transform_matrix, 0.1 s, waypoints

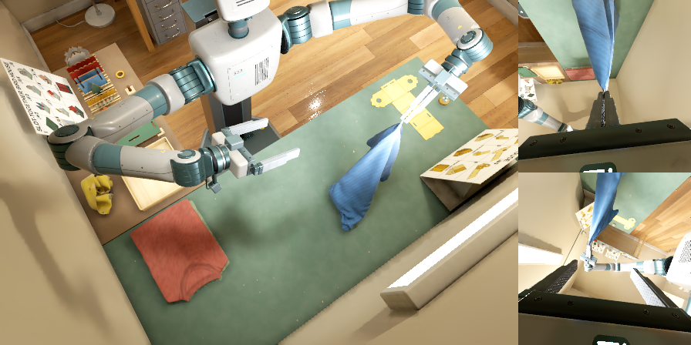R 482 -142 623, 6 94 -32, -96 -3 -29, 128. L 604 249 529, 14 -81 -57, 98 18 0, 3. Base. Camera 794 -418 1452, -29 20 -94, 55 83 1
right matrix: 0.280 -0.958 0.064 0.482 -0.329 -0.033 0.944 -0.142 -0.902 -0.285 -0.324 0.623; gripper: 0.128
left matrix: -0.100 0.984 0.145 0.604 0.558 0.176 -0.811 0.249 -0.824 0.000 -0.567 0.529; gripper: 0.003
base: 0.000 0.000 0.000

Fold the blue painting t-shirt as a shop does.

right matrix: 0.133 -0.972 0.194 0.478 -0.216 0.162 0.963 -0.154 -0.967 -0.170 -0.188 0.611
left matrix: -0.098 0.981 0.166 0.595 0.519 0.193 -0.833 0.235 -0.849 0.004 -0.528 0.600; gripper: 0.005
base: 0.000 0.000 0.001
